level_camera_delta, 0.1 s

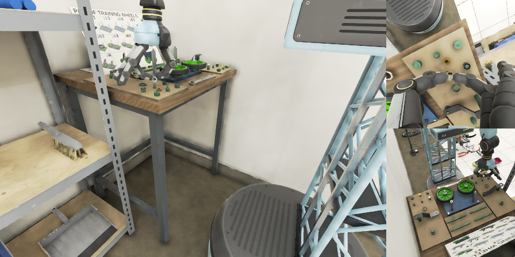R -131 165 646, -3 100 -7, -86 -6 -50, 10, tips 0 -19 157, 30 110 168, 0 15 160, -30 116 164. Base. Camera 1012, 2 49 87, 100 -3 0

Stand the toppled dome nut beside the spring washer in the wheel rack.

R493499498514492507490t500503499i500496502m500496498r500498501 B500500500
